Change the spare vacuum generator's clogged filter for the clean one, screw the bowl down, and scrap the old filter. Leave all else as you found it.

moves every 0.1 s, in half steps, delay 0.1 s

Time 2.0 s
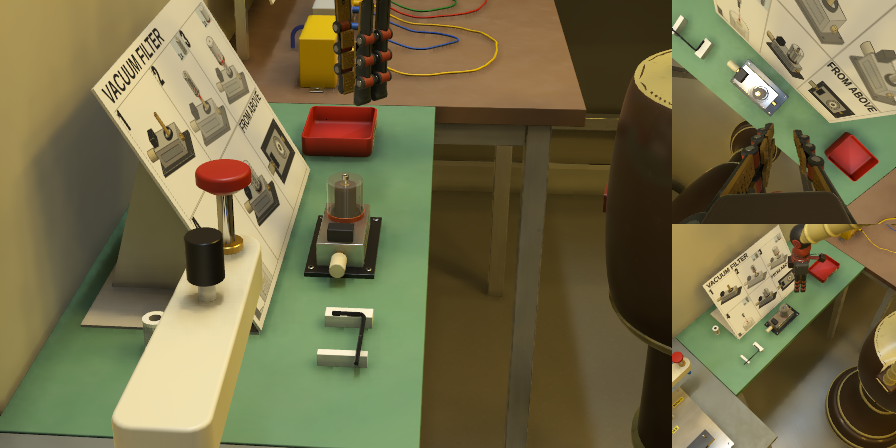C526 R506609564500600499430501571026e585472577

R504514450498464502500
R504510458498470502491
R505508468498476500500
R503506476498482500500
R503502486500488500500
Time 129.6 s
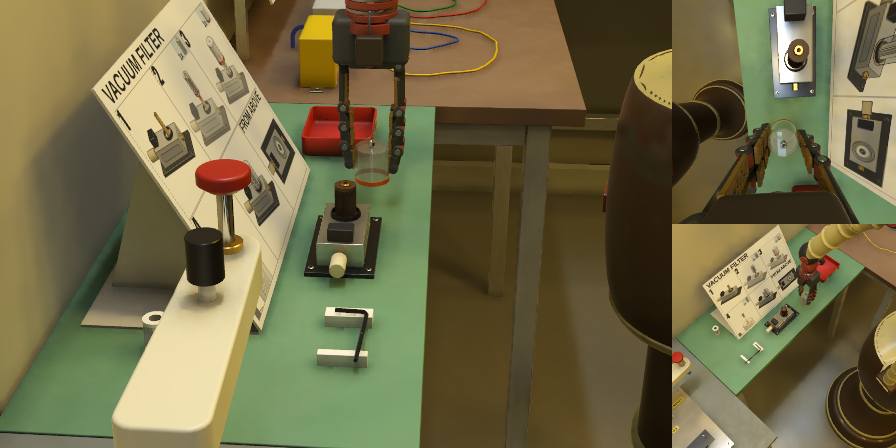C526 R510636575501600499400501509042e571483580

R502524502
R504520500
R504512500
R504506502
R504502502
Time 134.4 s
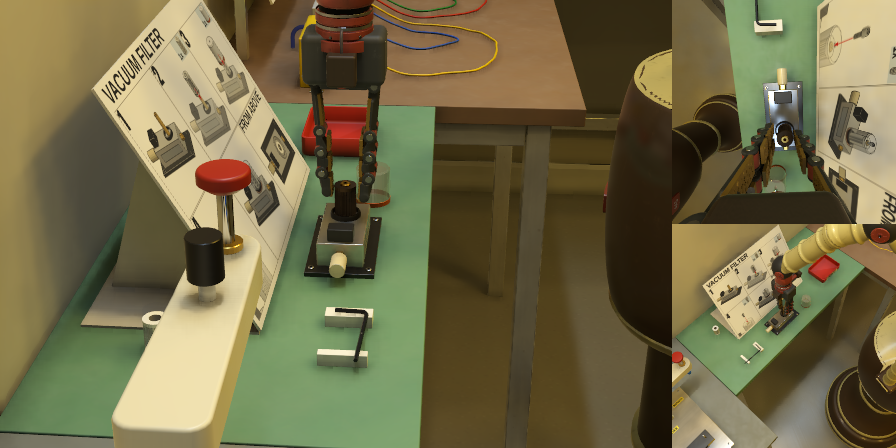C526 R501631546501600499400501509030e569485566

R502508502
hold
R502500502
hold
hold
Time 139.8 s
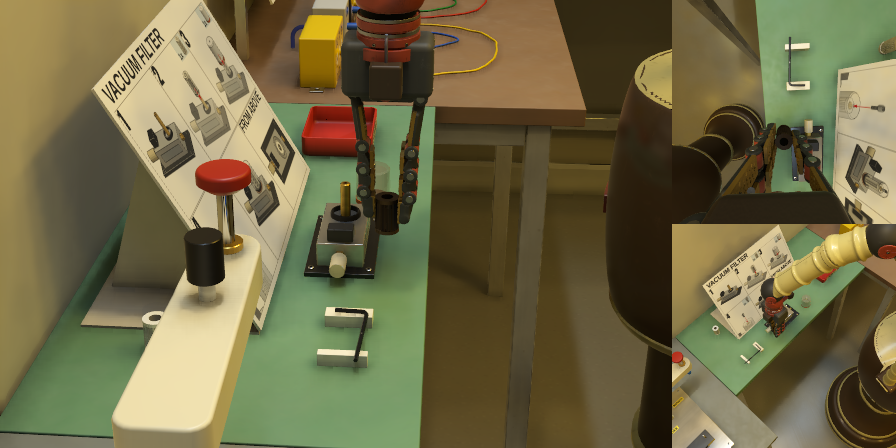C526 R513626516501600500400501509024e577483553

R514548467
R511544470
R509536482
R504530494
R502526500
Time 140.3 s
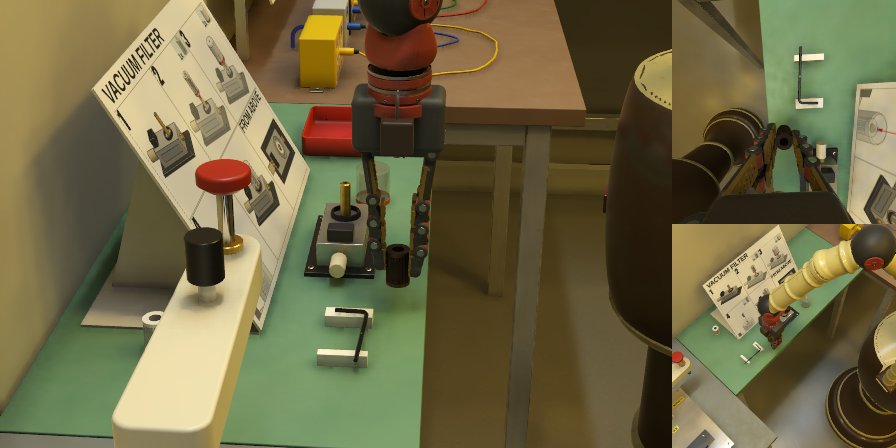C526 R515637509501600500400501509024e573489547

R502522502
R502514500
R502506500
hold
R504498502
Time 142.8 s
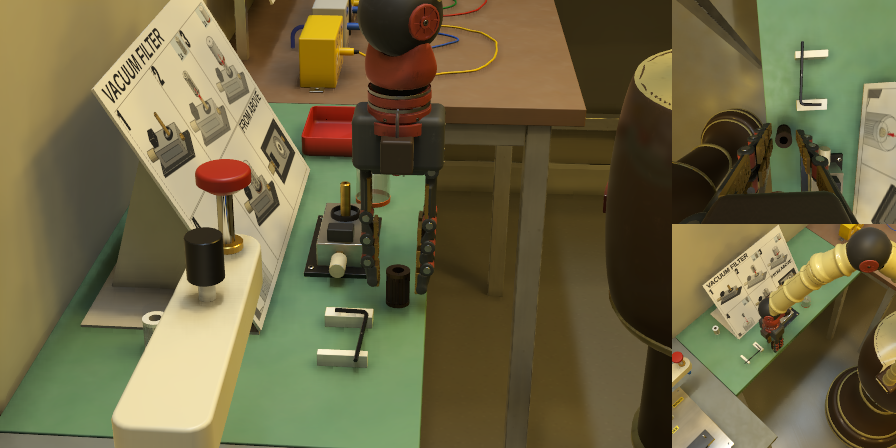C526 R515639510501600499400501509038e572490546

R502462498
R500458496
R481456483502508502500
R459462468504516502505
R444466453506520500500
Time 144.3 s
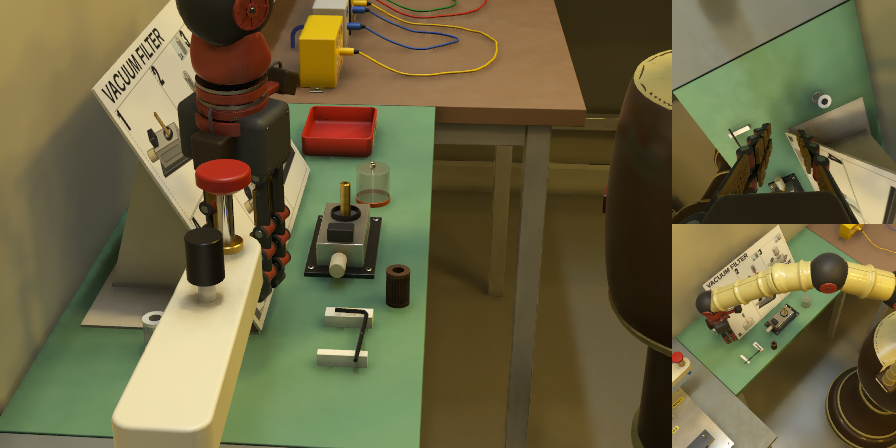C526 R472627484500599512413494549040e552517530

R438510489502512502500
R446516502502510502500
R450518510
R457516514502504504500
R465512512500504504500
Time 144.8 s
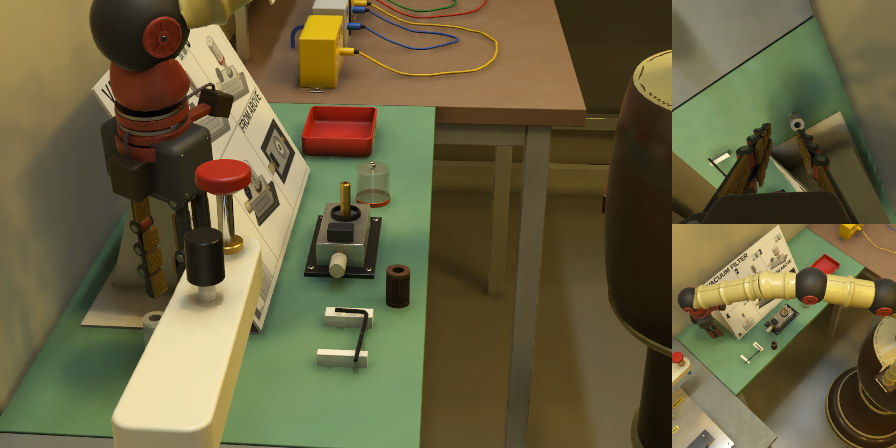C526 R457631483501599514417493555040e543535528

R478506507500504502500
R486504505
R496502504
hold
hold
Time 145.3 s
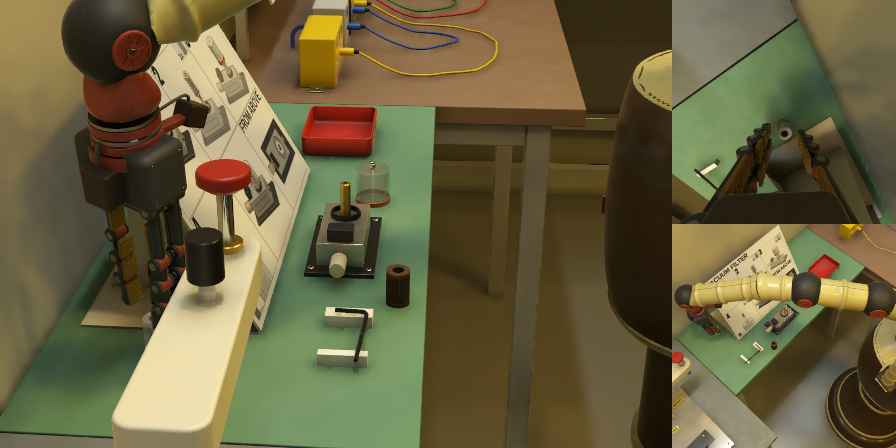C526 R453633484501599514418492557040e540541528

hold
hold
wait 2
R506494504
hold
hold
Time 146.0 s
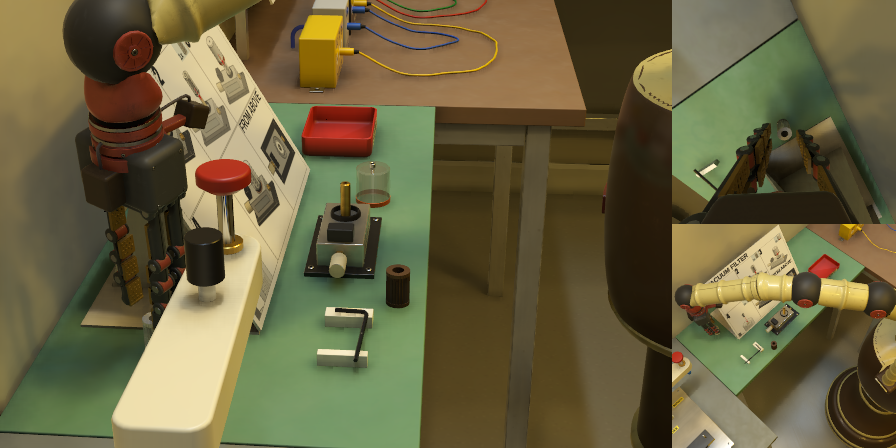C526 R453633484500599514418492557040e541540528

hold
hold
R504502502
R506506504500500500503
R506514504
R504516506
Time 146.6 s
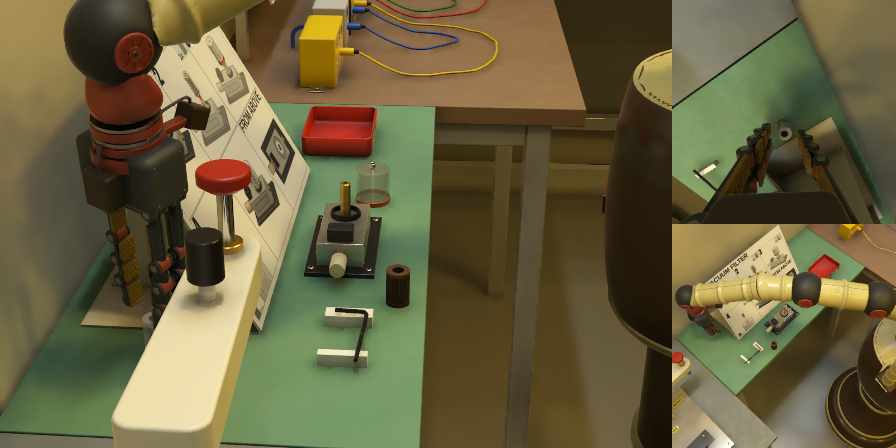C526 R453635484501599515418492557040e540541528

R506520506500500502497
R506518508500500502493
R506514506
R504510504
R504508504
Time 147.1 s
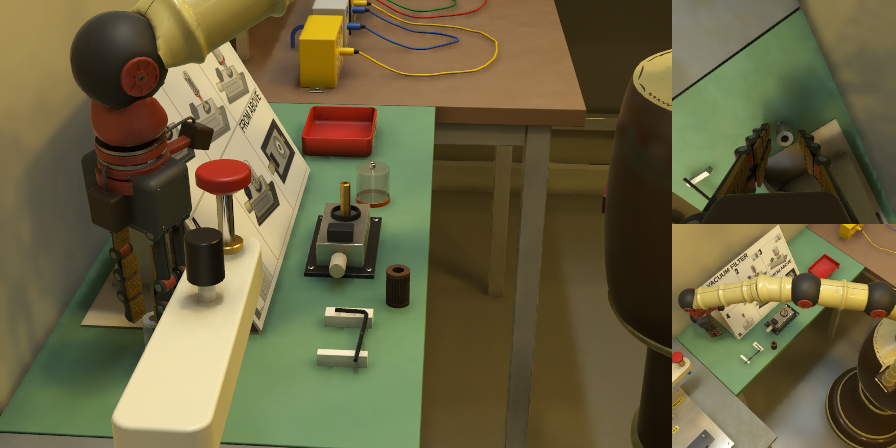C526 R453640485500599515418492557038e540543528

R504504504
hold
hold
hold
R504496502500500500495
hold
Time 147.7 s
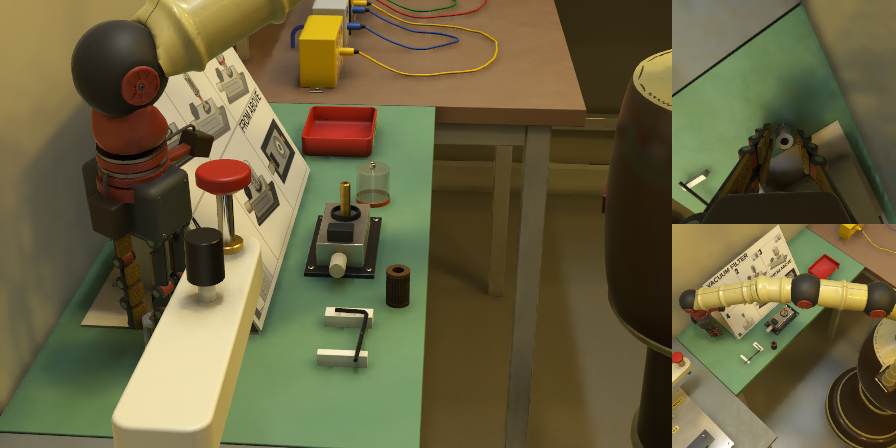C526 R453641486500599515418492557036e540543528

hold
R506496504500500500505
hold
hold
hold
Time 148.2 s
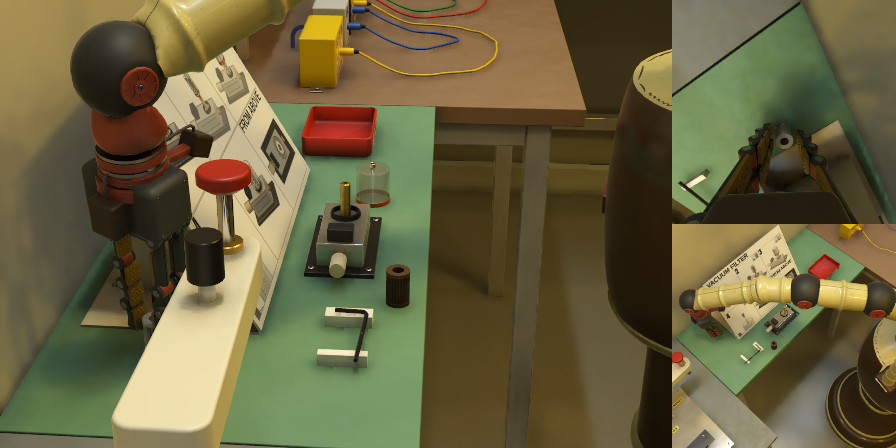C526 R453641486500599515418492557035e540543528

hold
hold
hold
R504496502500500500495
hold
hold
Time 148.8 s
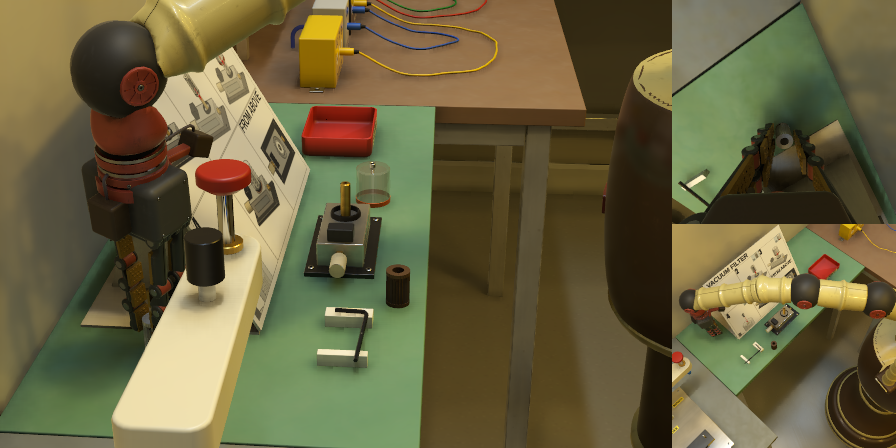C526 R453641486500599515418492557026e540544528

R506494502
R506494502500500502493
hold
hold
hold
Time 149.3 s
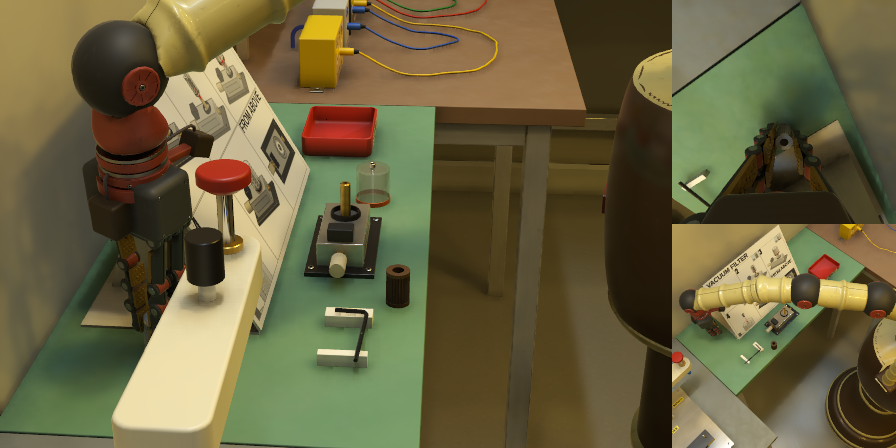C526 R454641486500599515418491557024e540543528

hold
hold
R504488502
R504482500
R504476498
R504476498
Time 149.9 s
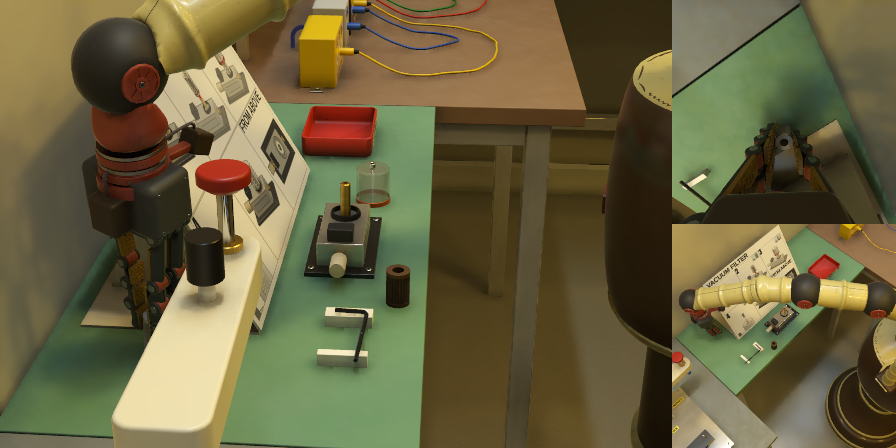C526 R453640485500599515418491557024e540542528

R504476498
R504478496
hold
hold
hold
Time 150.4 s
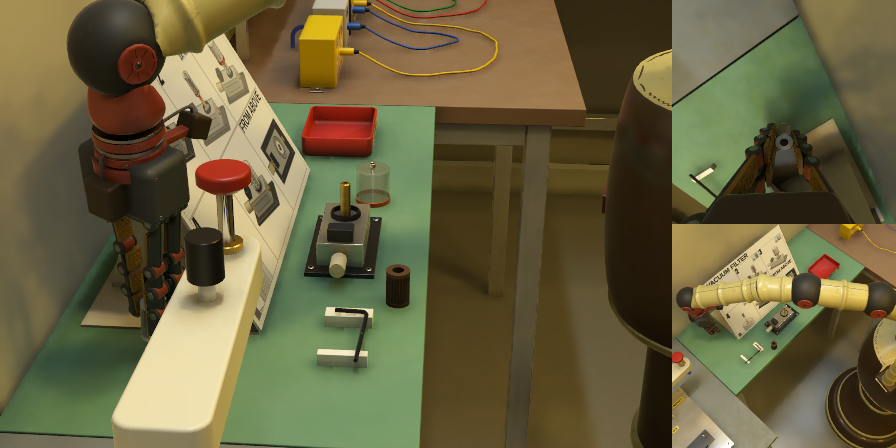C526 R453636484500599515418491557024e540542528

hold
R510490500
R516486497
R524478491498502500500
R533474487
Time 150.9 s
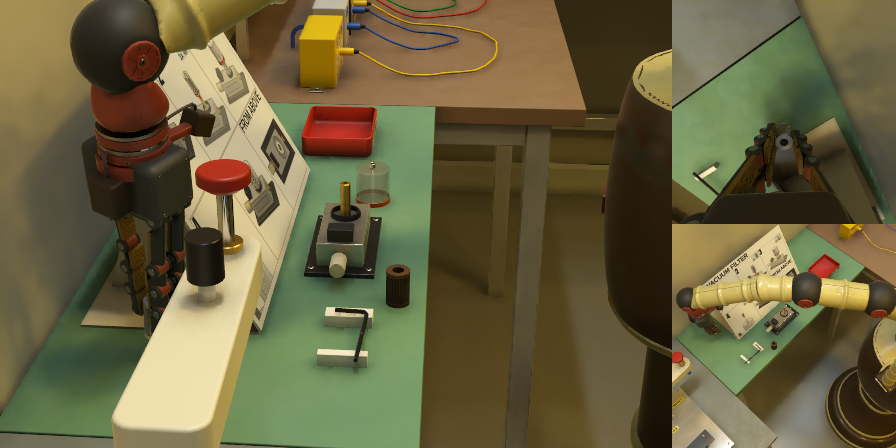C526 R455634483500599514418492557024e542538527

R543468484498502498500
R555468485500504498500
R569468489498508498500
R582470496498510498500
R586468508496510496500
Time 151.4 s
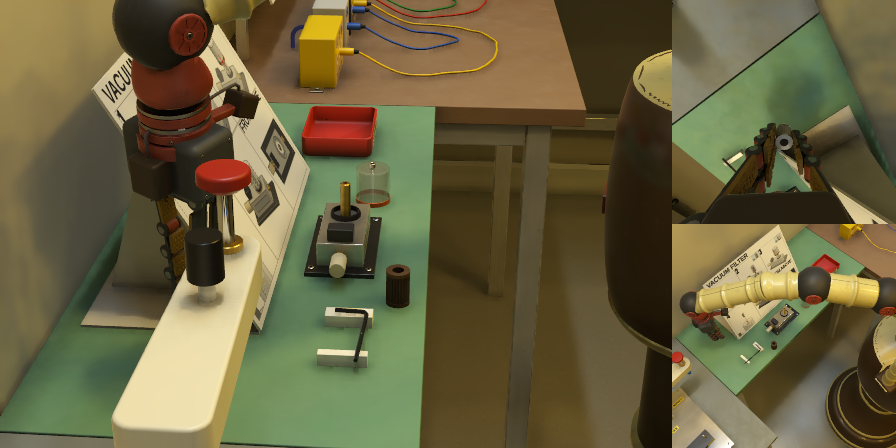C526 R469628480501599513421493561024e550523527

R581468522496510496500
R574472543496512496500
R569474557498512496500
R567474565498512496500
R563472567498512496500
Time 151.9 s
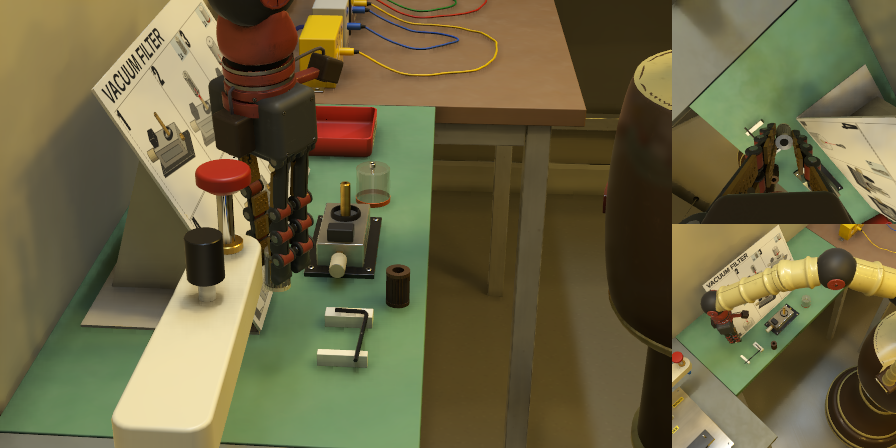C526 R487622490504599510427496568024e561503535

R551476576498512496500
R534482586498508496500
R524488593498506496500
R522492593498506498500
R524490593500506498500
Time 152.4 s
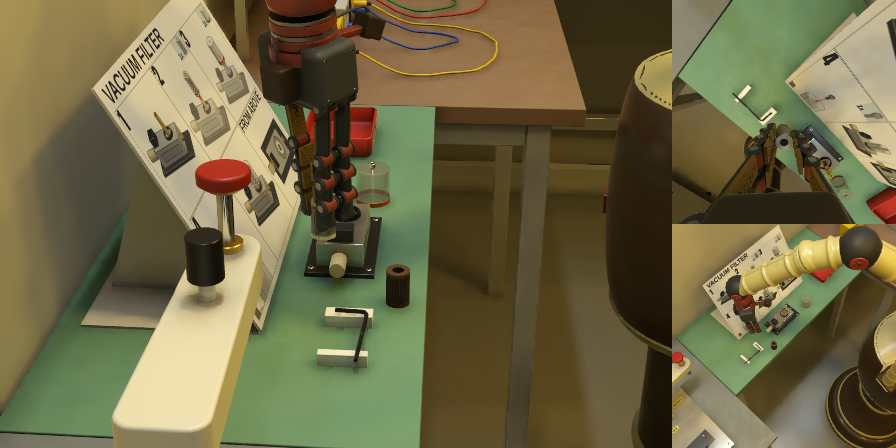C526 R496619510507600507432500574024e567491548

R526488593500506498500
R522486591500506498500
R520492589500506498500
R510496581
R505502574
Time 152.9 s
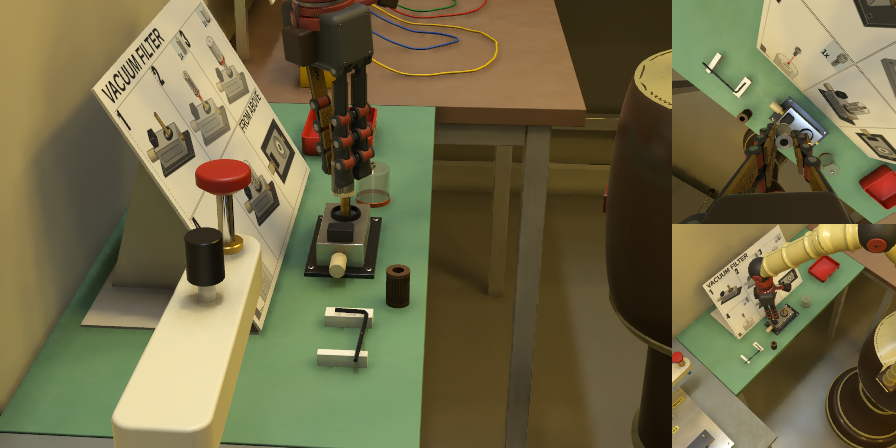C526 R501617533509599505436502577024e571484560

R503504566
R505506560
R504504542
R505504524
R506504510
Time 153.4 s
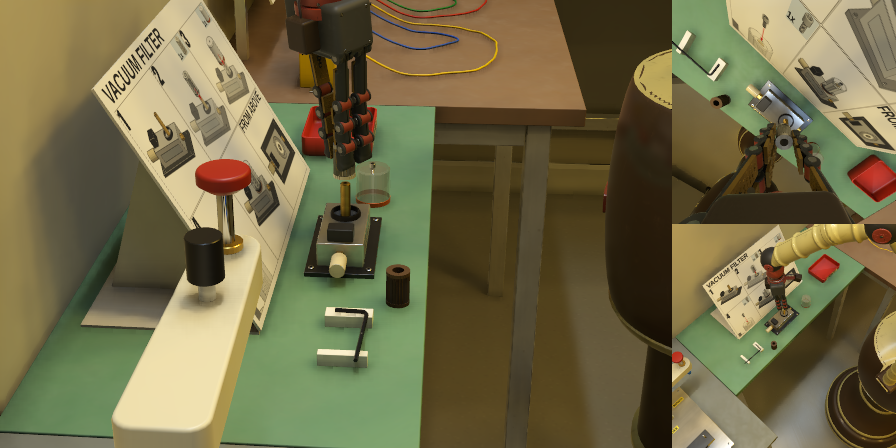C526 R501619545509599506436501577024e571483565

hold
R504500502
hold
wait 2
R502498502
R502500504
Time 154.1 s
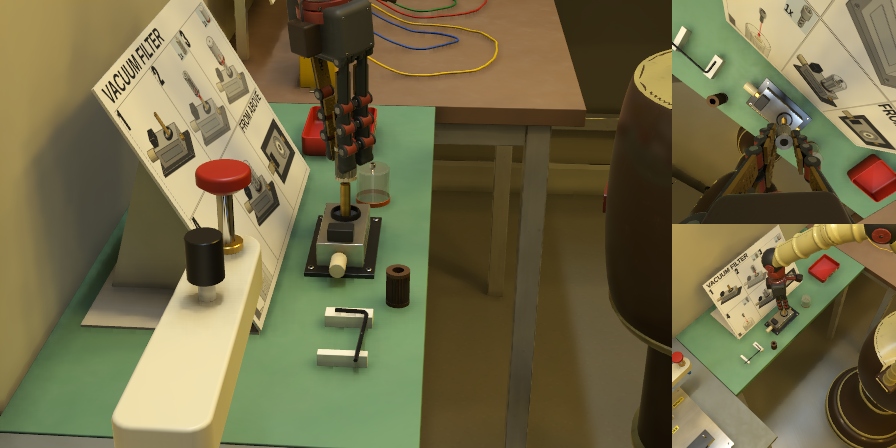C526 R501620545509599506436501577024e571483565

R502502504
R502502504
R504504502
R504504502
R504504502
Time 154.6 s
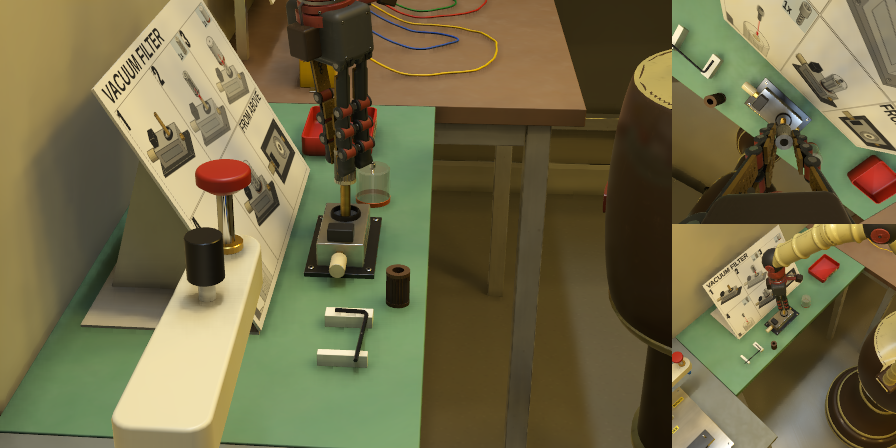C526 R501622546509599506436501577024e570484565

R502502502
R502502502
R502504500
R502508500
R502510500
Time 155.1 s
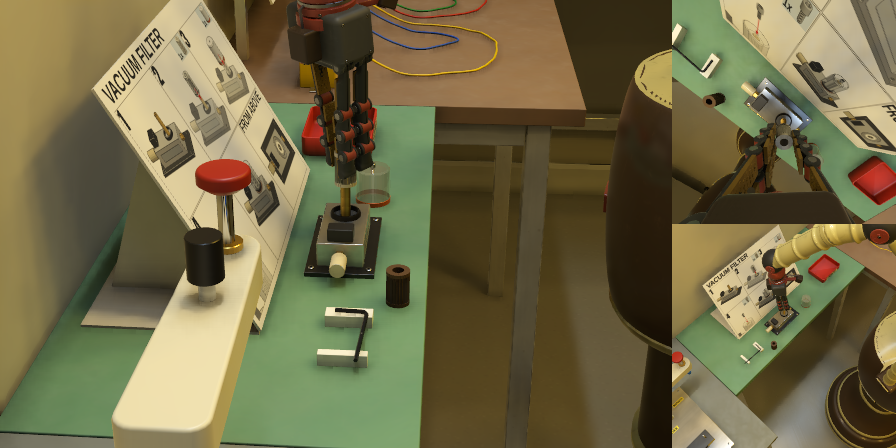C526 R501623546509599506436501577024e569485565

R502508500
R502498502
R504496502500500502500
hold
hold
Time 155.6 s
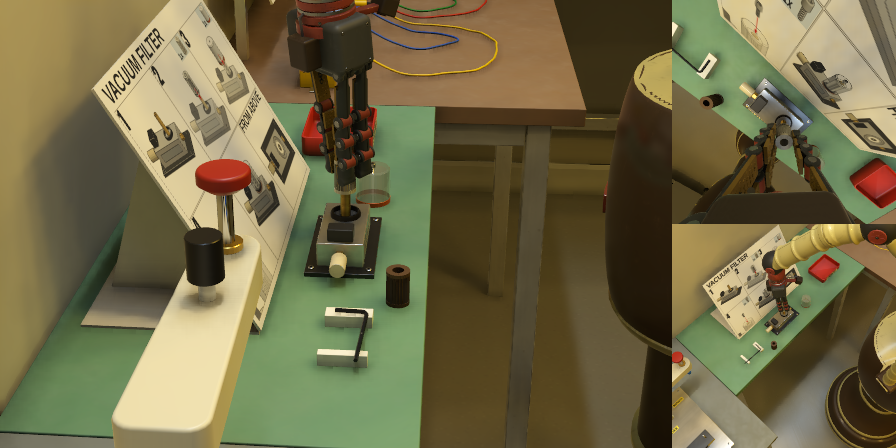C526 R501624546509599506436501577024e569485565

R502498502
hold
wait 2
R502500502
R504504502
R504508502
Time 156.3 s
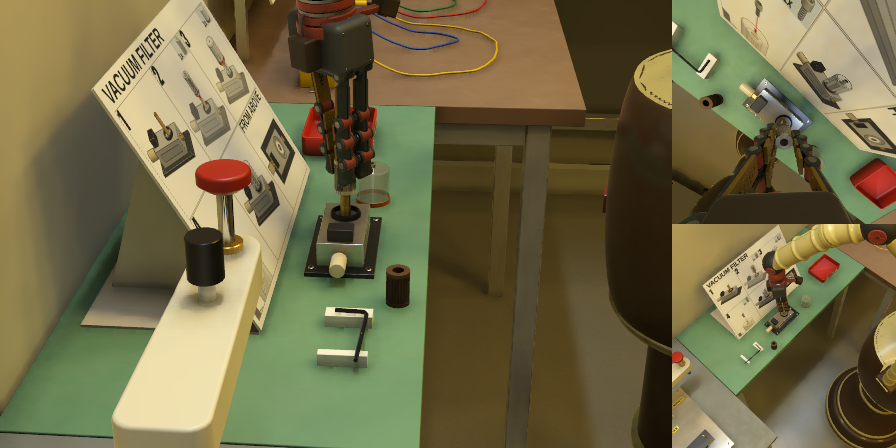C526 R501625546509599506436501577024e568486565

R502510502
R502512502
R502514502
R502514502
R502514502
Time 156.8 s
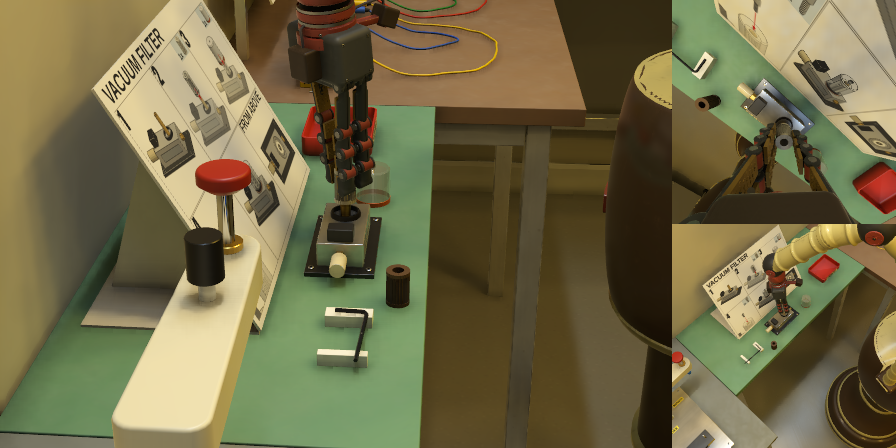C526 R501628546509599506436501577024e567487564

R502512502
R504510502
R504506502
R504504502
R504504502
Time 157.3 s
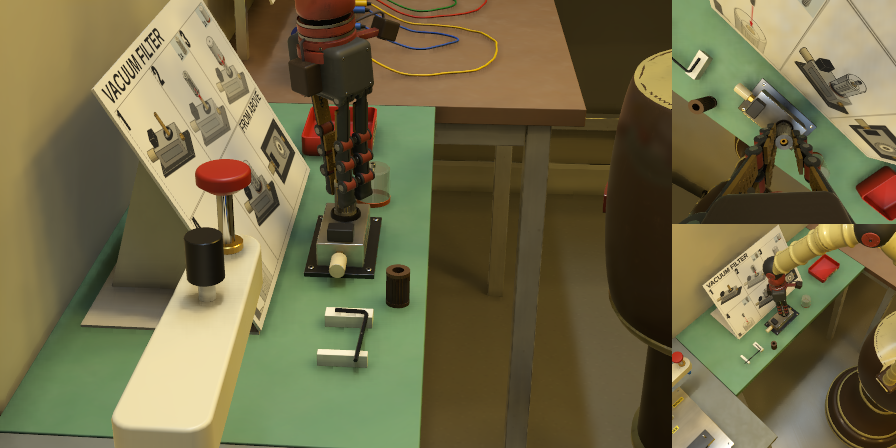C526 R501632546508599506436501577024e565489564

R504504502
R502502502
R502502502
hold
hold
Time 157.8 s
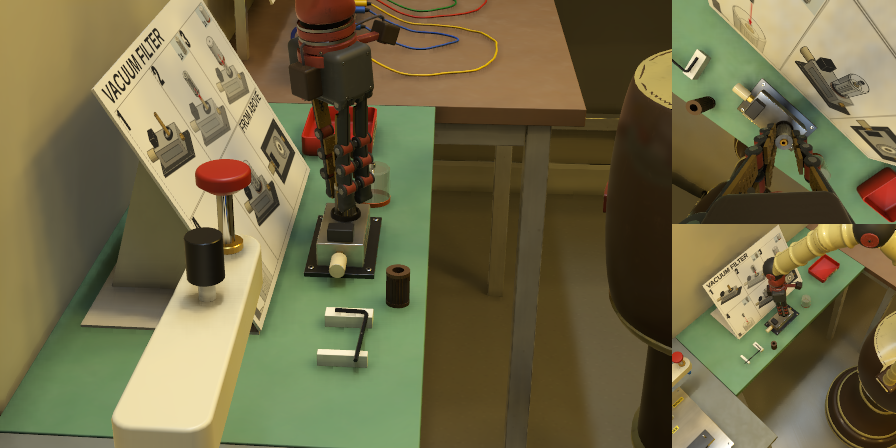C526 R501632546509599506436501577024e565489563

R504500502
R504498502500500500514
hold
hold
hold
hold
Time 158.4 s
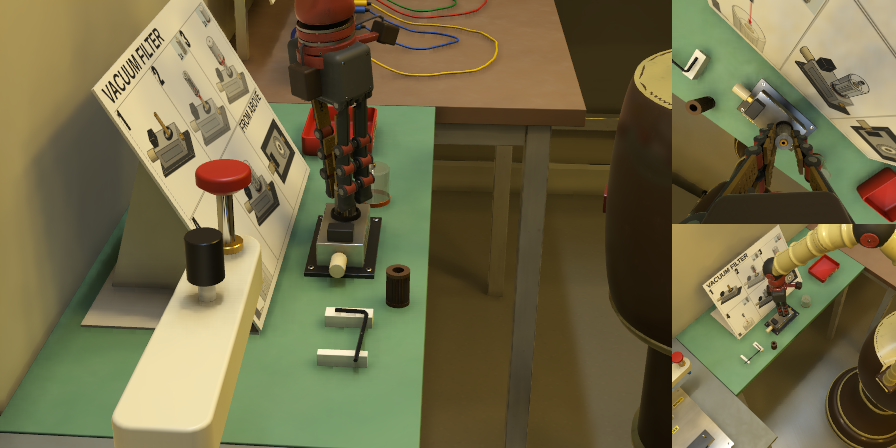C526 R501633546509599506436501577029e565489564

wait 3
R502496502
hold
R500496502
hold
hold
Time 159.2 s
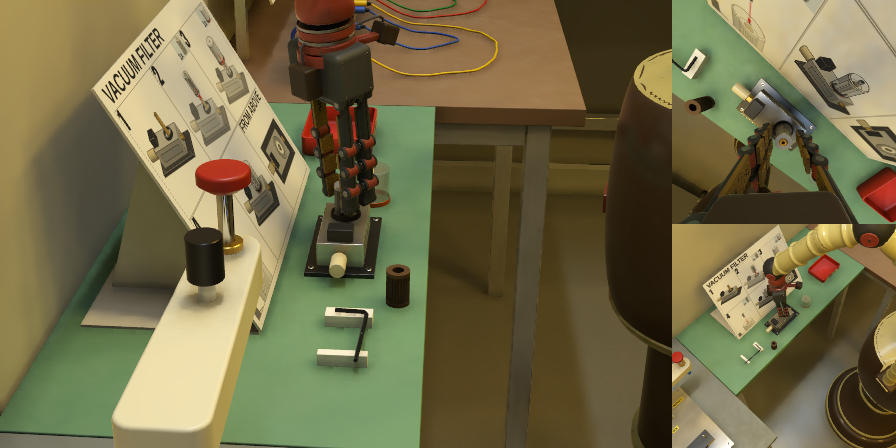C526 R501633546509599506436501577038e565489564

hold
R504490500
R504484500500498500500
R502474500
R502470500498496502505
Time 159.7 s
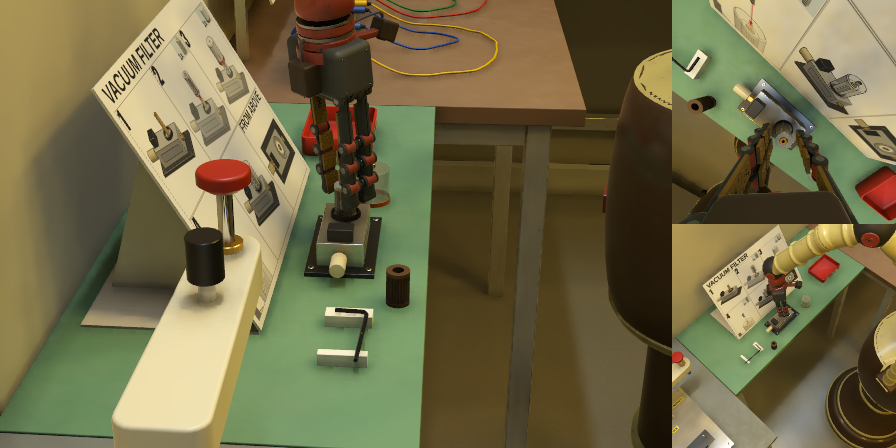C526 R501630546509599506435501576038e566488564

R500462500498496502500
R502460502498494500506
R505464514498484500500
R511474529498472502507
R514482541496464504500
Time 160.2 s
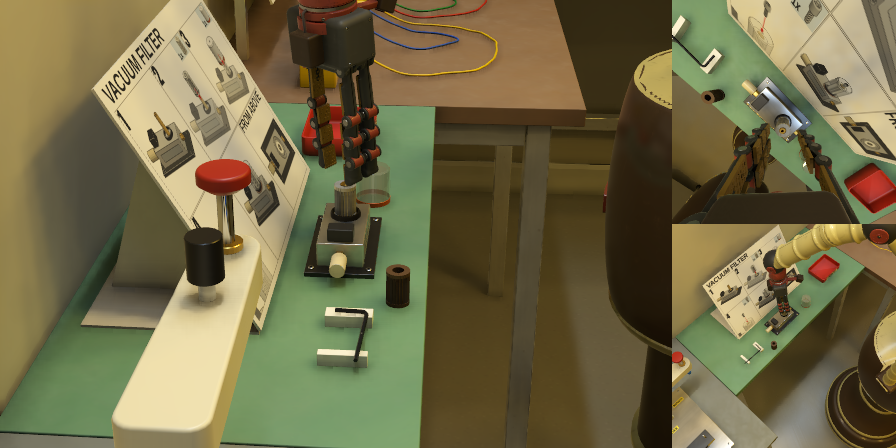C526 R501623548507600505427502568047e571483566

R514484545496462504506
R516488547496462502500
R518492549496460502504
R520502551494460502500
R524508553496460504503
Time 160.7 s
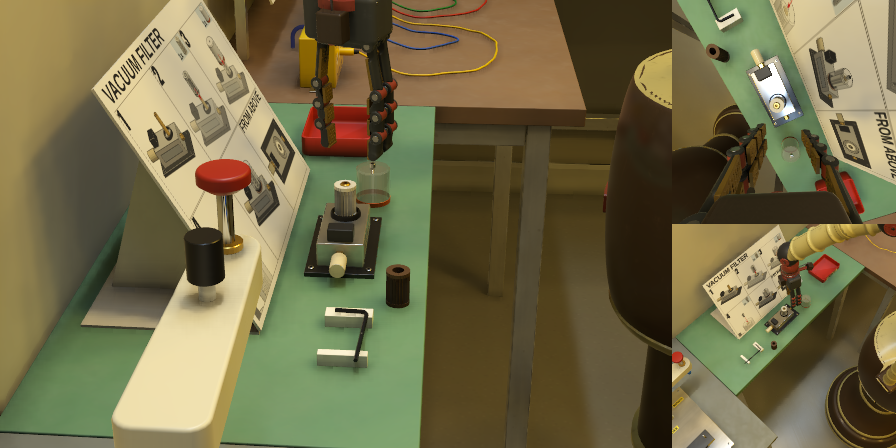C526 R505621560503600502408502540056e576479573

R525514555496462504500
R524514553496462504500
R520518549496470502500
R514520539498478502500
R509520528500488500500
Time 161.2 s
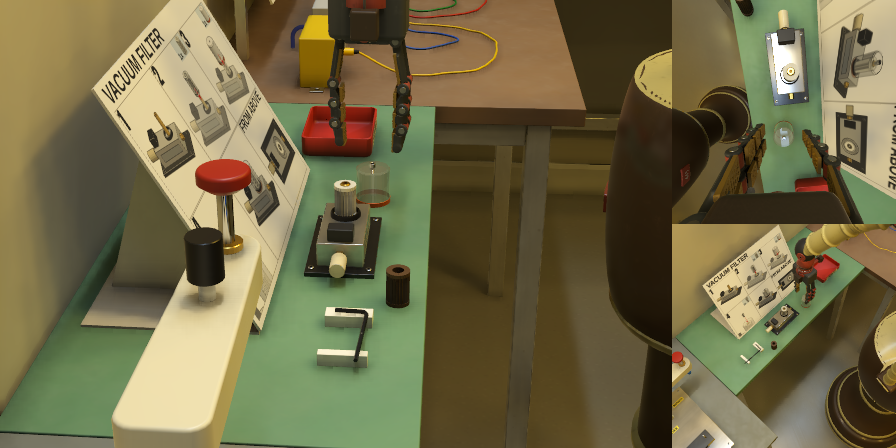C526 R509626572501600499401501512059e578479579

R507518520500494500504
R505514514
R504508510500498502500
R504502508
R504498504500500500503
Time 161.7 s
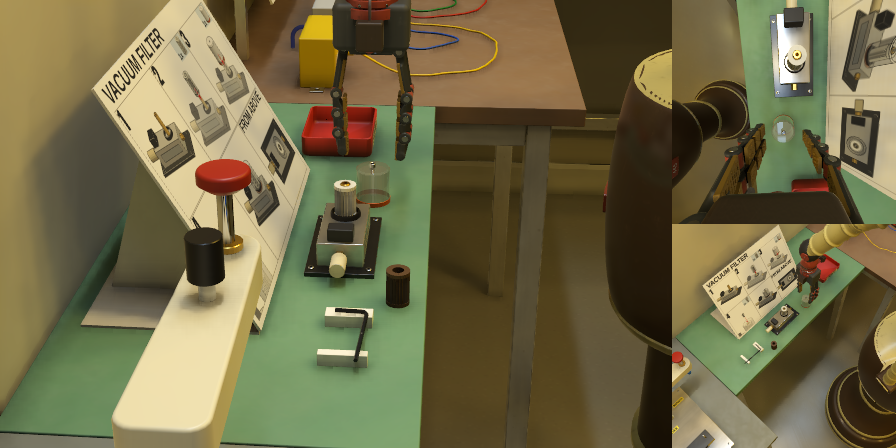C526 R510630576500600499400501509063e576480581

R502496502500500500497
hold
hold
hold
hold
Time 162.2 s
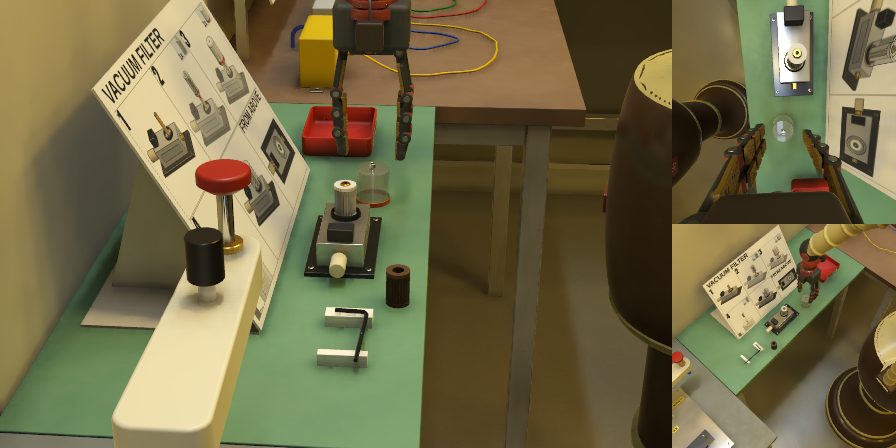C526 R510630576501600499400501509060e576480581

hold
R504502500
R504510500500500500495
R504520502
R502526502500500500492
R504530502
R504530502500500500494
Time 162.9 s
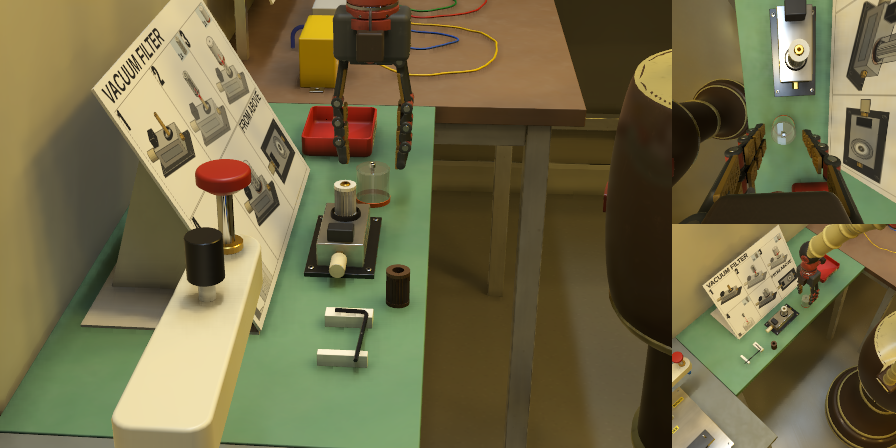C526 R510635576501600499400501509054e573483580

R504524502
R502518502
R502512500
R502508500
hold
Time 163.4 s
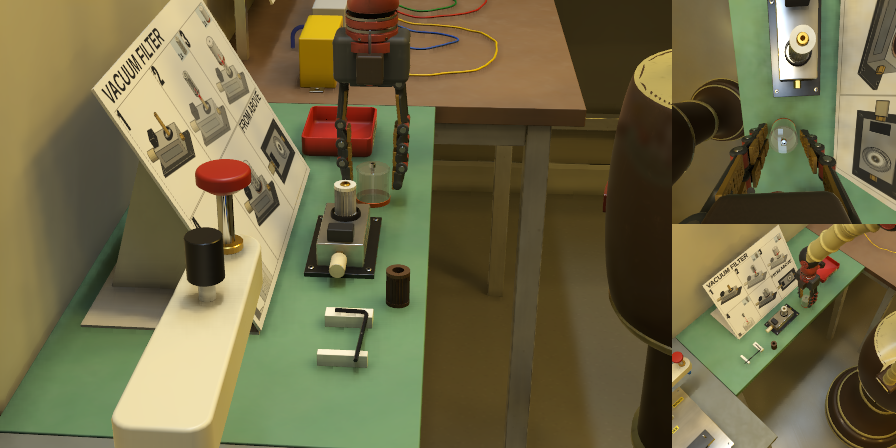C526 R510641576501600499400501509051e569486580

R504498502500500502503
R502496502500500502503
R502496500500500500503
R502498500500500500503
R502498500500500500496
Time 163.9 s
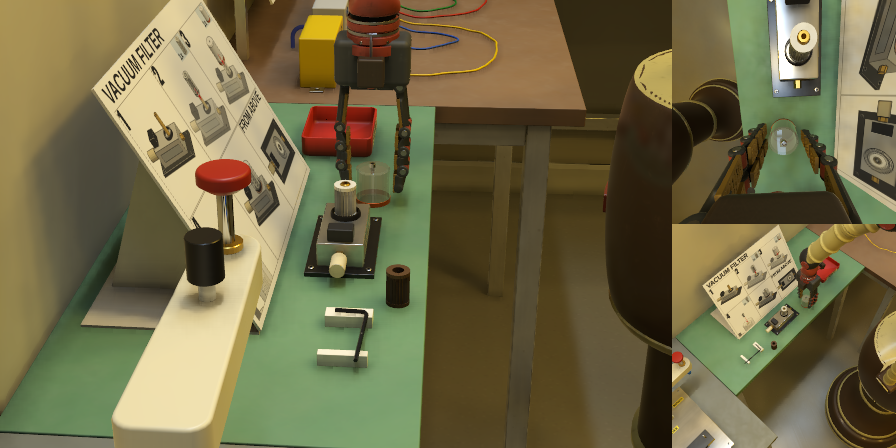C526 R510641576501600499400501509054e569486580

hold
hold
R504496502500500500505
hold
hold
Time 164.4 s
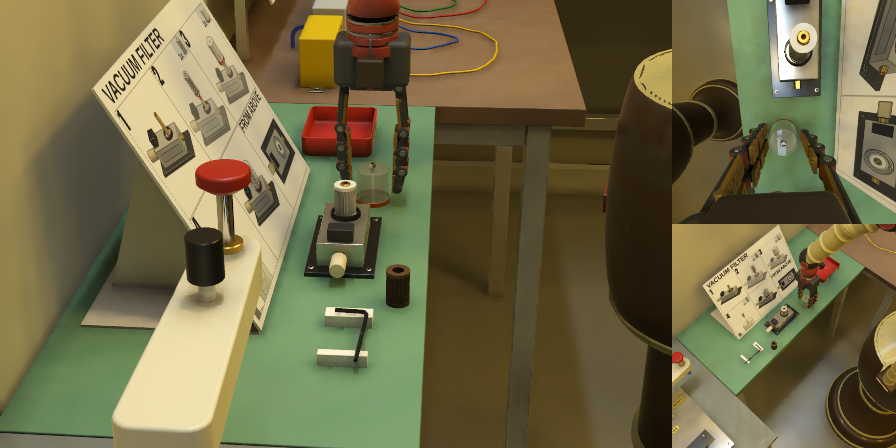C526 R510641576501600499400501509050e569486580

hold
R502496500500500500487
hold
hold
hold
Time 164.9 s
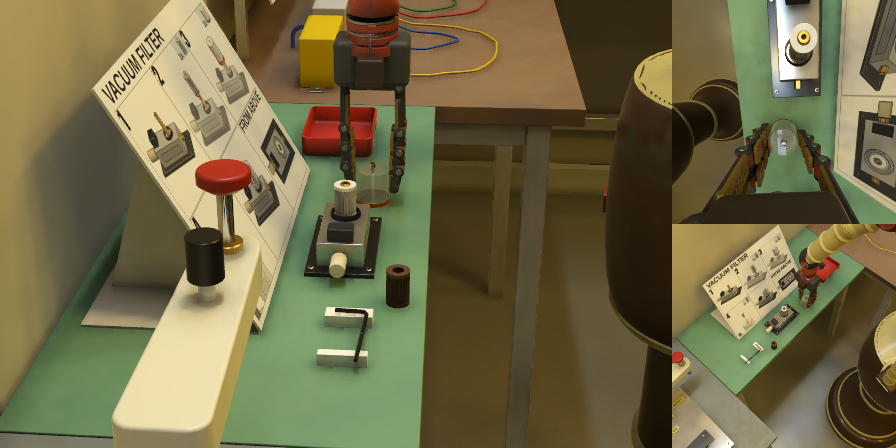C526 R510641576501600499400501509042e569486580

hold
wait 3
R502490500
R502482500
R502472500
R504468498
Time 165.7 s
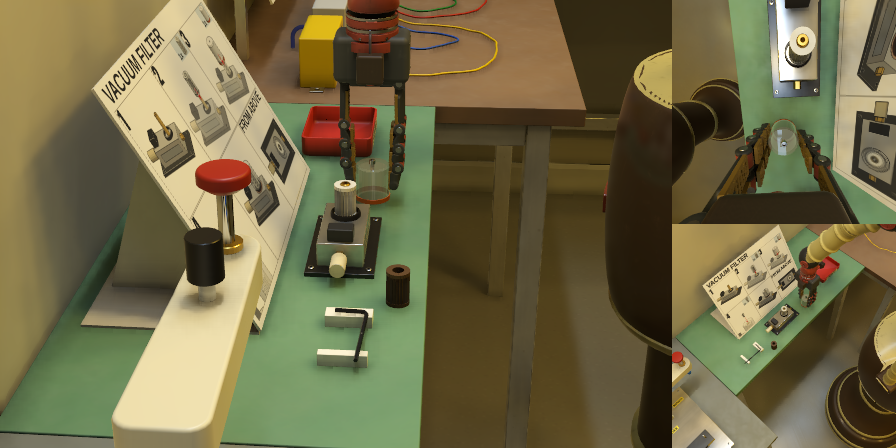C526 R510639576501600499400501509042e571484580

R502460498
R502452496
R496446490
R495448482
R489448467
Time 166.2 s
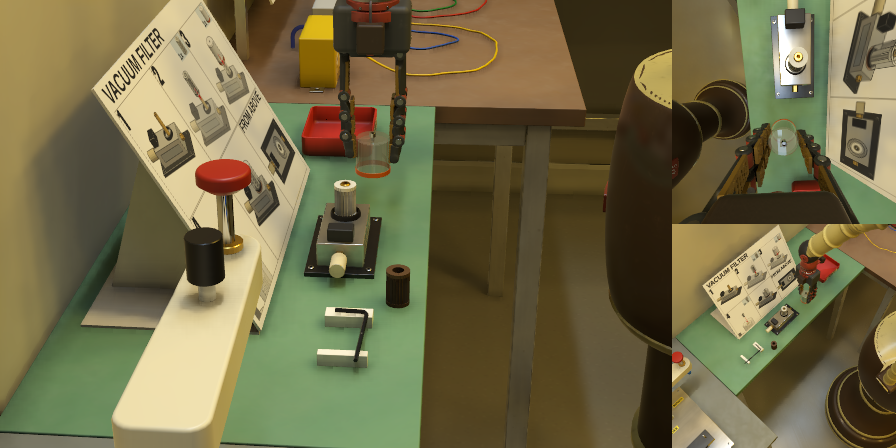C526 R509628573500600499400501509042e577479580

R488450455
R484454447
R485462443
R483476441
R481486441
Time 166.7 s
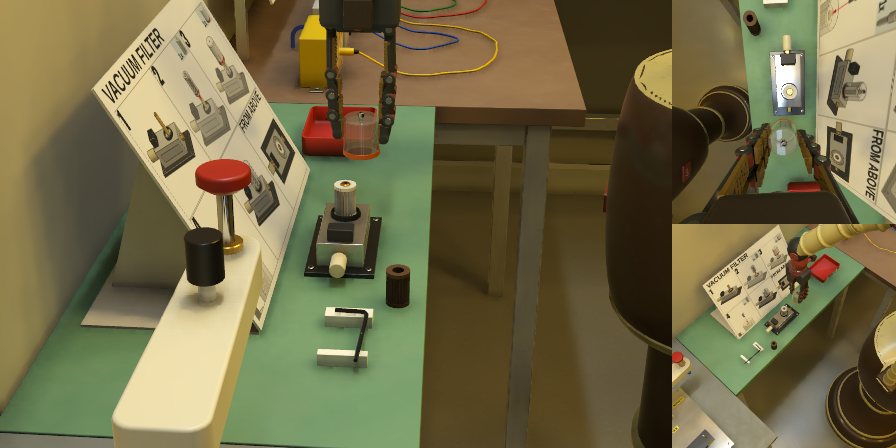C526 R505618560501600500400501509042e579477574

R481494441
R484496447
R490504457
R495508468
R501516480
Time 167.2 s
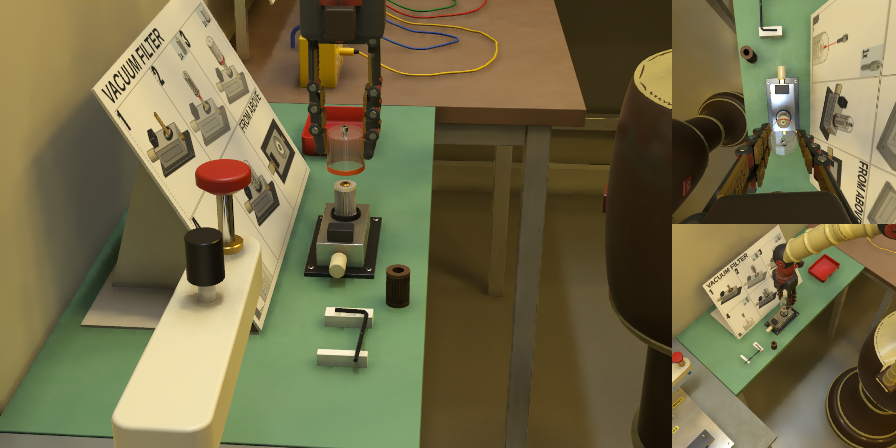C526 R501619548501600500400501509042e576480569

R502520490
R502522498
R502522500
R502520500
R504520500
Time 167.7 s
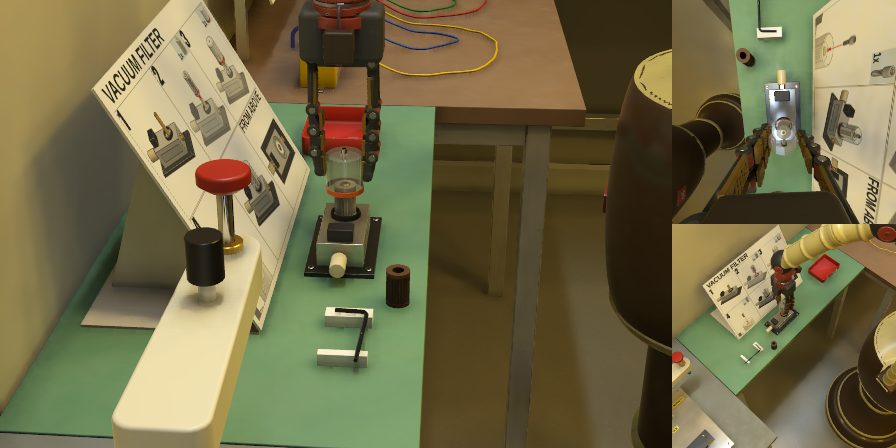C526 R501625546501600499400501509042e573483567

R504516500
R504514500
R502510502
R502506502
R502502502
